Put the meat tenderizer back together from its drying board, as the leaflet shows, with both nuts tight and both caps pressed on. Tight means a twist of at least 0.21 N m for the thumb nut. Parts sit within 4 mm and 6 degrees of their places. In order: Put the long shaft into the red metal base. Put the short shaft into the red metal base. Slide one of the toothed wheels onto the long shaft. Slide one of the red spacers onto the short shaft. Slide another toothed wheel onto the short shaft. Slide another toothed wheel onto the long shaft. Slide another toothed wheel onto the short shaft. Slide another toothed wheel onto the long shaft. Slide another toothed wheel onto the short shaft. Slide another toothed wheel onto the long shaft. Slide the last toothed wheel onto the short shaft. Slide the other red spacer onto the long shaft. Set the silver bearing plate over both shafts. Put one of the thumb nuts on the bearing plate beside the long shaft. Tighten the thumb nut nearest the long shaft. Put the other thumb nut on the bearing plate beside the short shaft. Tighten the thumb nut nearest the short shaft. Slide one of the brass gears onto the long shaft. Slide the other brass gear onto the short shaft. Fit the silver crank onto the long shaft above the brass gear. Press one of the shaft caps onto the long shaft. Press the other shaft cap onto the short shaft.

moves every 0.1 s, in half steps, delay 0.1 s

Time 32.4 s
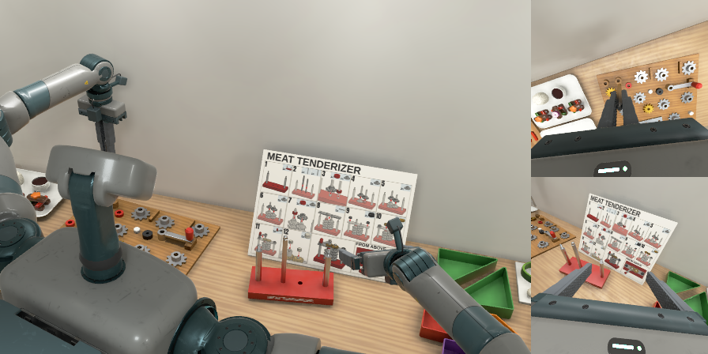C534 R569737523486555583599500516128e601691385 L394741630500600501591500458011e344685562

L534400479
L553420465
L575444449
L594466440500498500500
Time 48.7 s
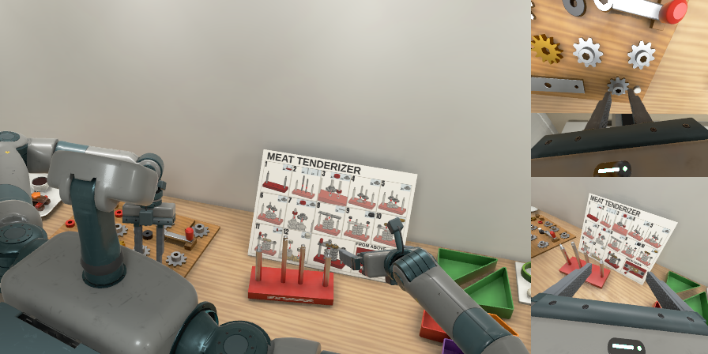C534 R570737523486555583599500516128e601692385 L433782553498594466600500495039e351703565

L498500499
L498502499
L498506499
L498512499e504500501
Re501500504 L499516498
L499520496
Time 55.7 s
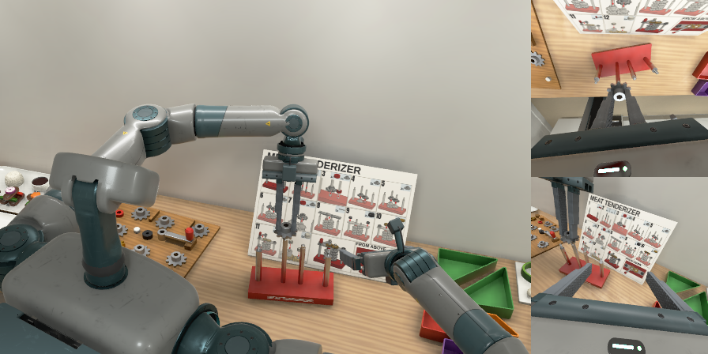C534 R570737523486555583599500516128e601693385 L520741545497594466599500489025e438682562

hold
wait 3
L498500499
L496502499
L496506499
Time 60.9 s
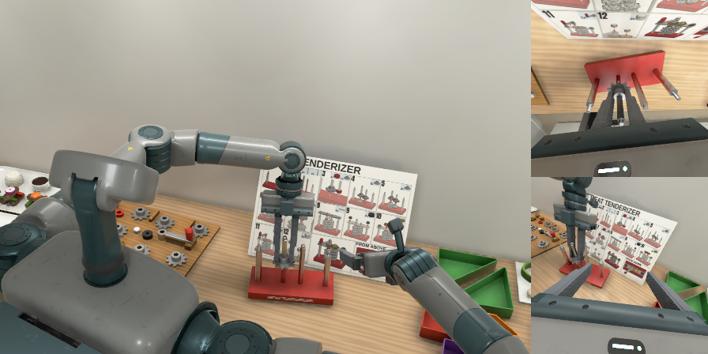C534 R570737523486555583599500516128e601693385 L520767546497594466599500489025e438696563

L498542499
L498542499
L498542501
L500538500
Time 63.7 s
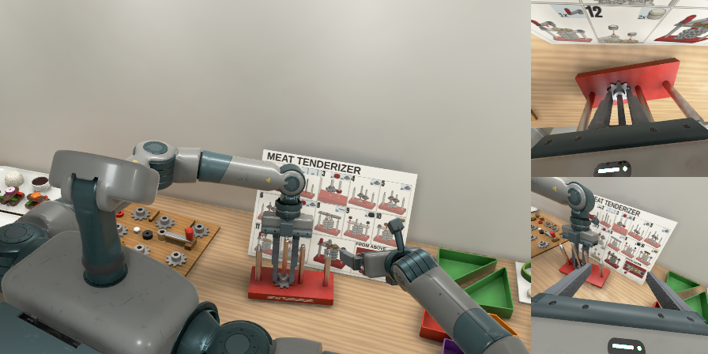C534 R570737523486555583599500516128e601693385 L520783546496594466599500489032e439706562

L500438500
L500422500e502452501
Re501498504 L496406501
L494394500
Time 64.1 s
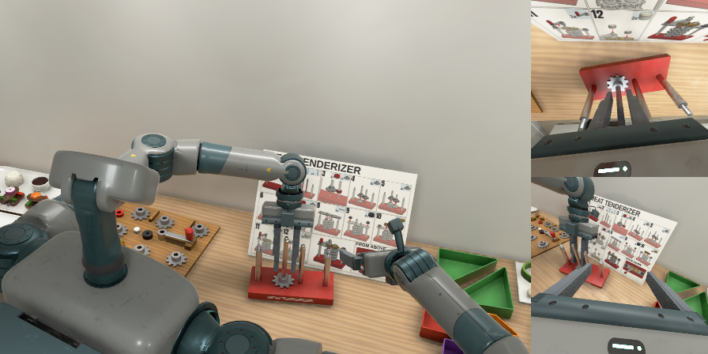C534 R570737523486555583599500516128e601693385 L521774546497594466599500489032e439701563

L494384500
L494386502
L492388502500500500500
L488392503
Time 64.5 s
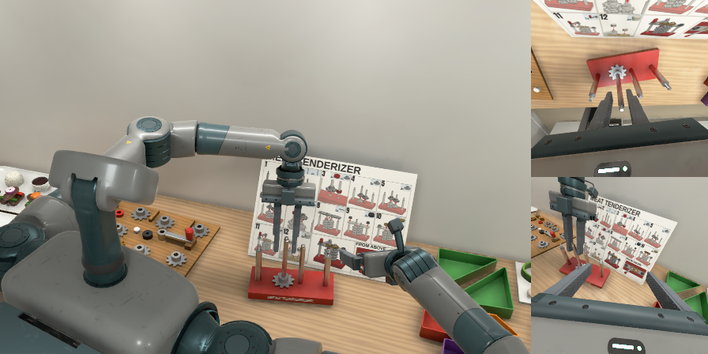C534 R570737523486555583599500516128e601692385 L520756546497594466599500490032e438690563

L478402504
L464416505500498500500
L447432512
L433448520500496500500
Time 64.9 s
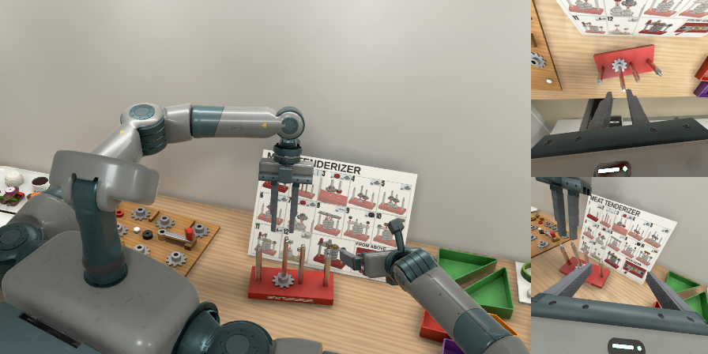C534 R570737523486555583599500516128e601692385 L517742547497594467599500490032e435682563

L415468529500496500500
L398484538500496500500
L387496541498496501500
L379502545498494501500
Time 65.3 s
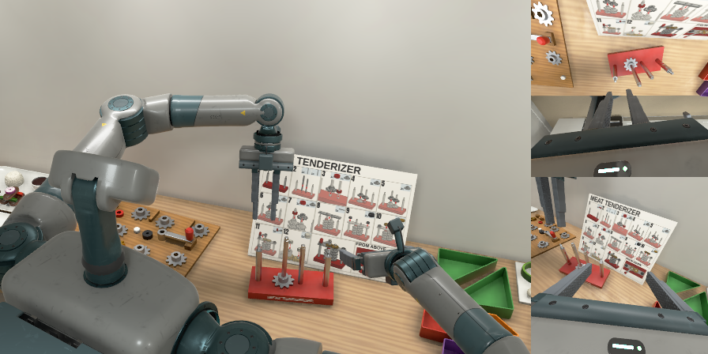C534 R570737523486555583599500516128e601692385 L505737551498594467600499492032e424679567

L378508545498494501500
L378514545500494500500e385510518
L376516548500494500500
L376518548
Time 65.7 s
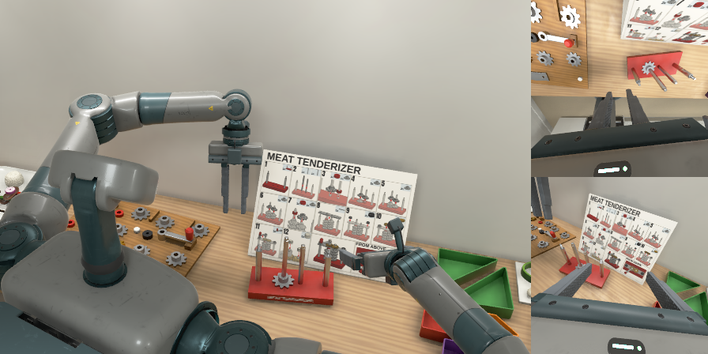C534 R570737523486555583599500516128e601692385 L486738559499594467600499495032e405681572

L376522548499494502500
L379526545
L381530544501494502500e397520494
L381530544500494500500
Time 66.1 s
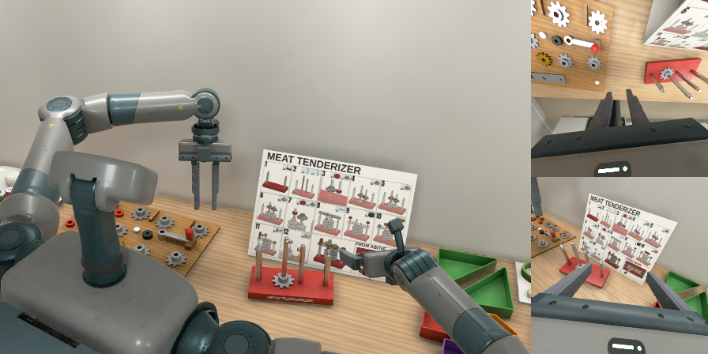C534 R570737523486555583599500516128e601693385 L467742566500594466600499498032e386683573

L379530545500494500500
L380530547500494500500
L384532546e410518483
L386532545501496502500
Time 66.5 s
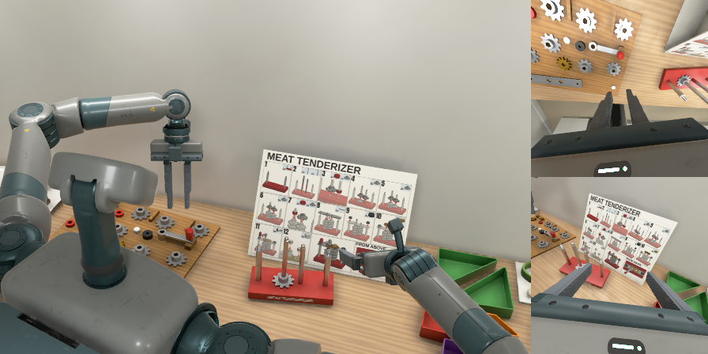C534 R570737523486555583599500516128e601693385 L449747573502594466600499502032e369686571

L383532542501496502500
L380532540501494502500
L378534541500494500500
L379532543500494500500
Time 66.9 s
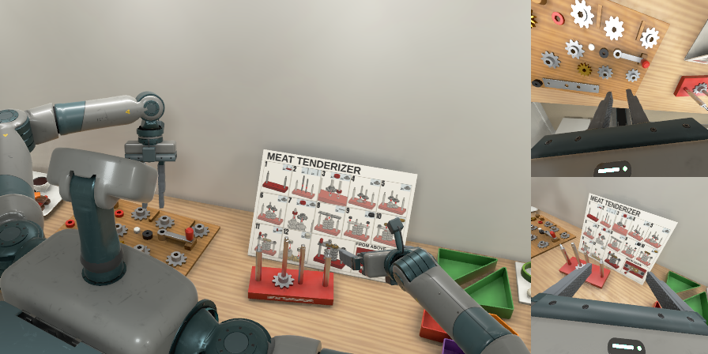C534 R570737523486555583599500516128e601692385 L431752580502594466600499504032e355689567

L379532543500494500500
L379530543501494502500
L379532543501494502500e440510468
Re501506504 L379536543
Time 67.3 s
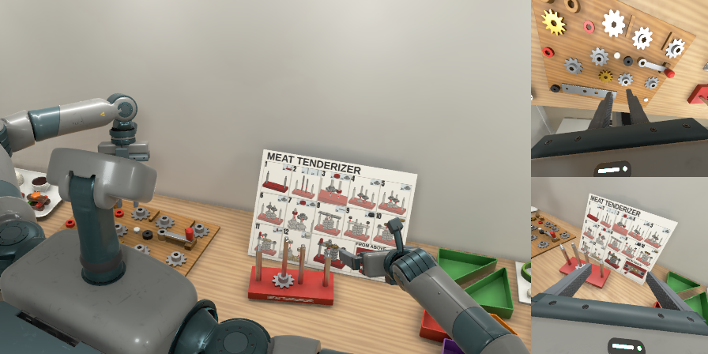C534 R569737523486555583599500516128e601692385 L412757587503594466600499508032e343693562

L376538541501494502500
L375538542e451512470
L377532543502494499500
L379532543502494499500
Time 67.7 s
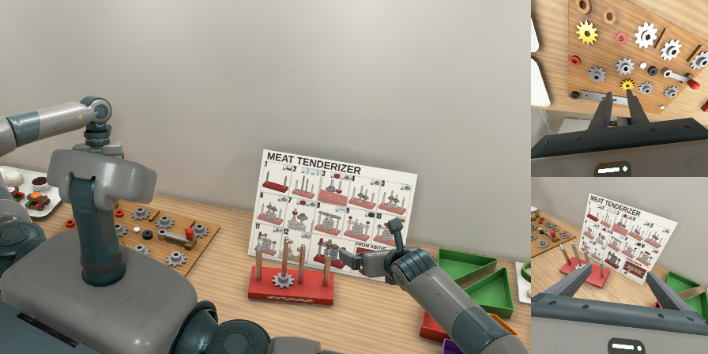C534 R569737523486555583599500516128e601692385 L393763594504594466599500511032e334695556

L384532539
L393534535501496502500
L407534533501496502500
L425536528
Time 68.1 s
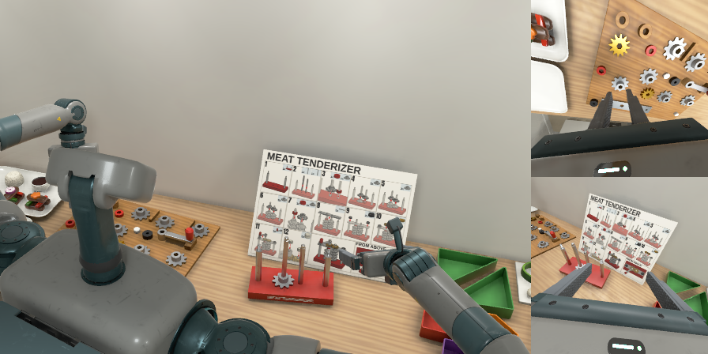C534 R569737523486555583599500516128e601692385 L376769601506594466599499513032e328696552

L442540522
L459542515502498501500
L475544509
L486542504
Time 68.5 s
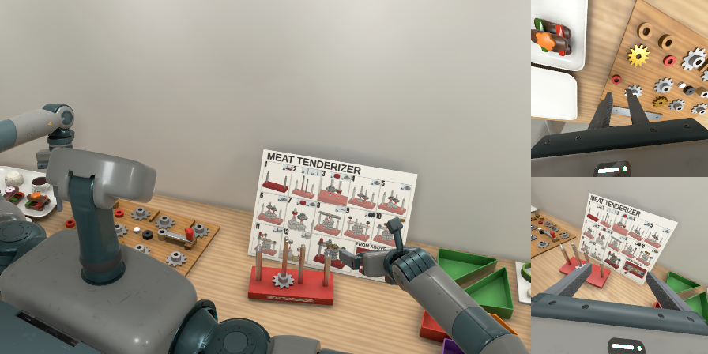C534 R569737523486555583599500516128e601692385 L366775604506594466599499515032e327699552

L496538501
L500532500
L502522499
L504514499
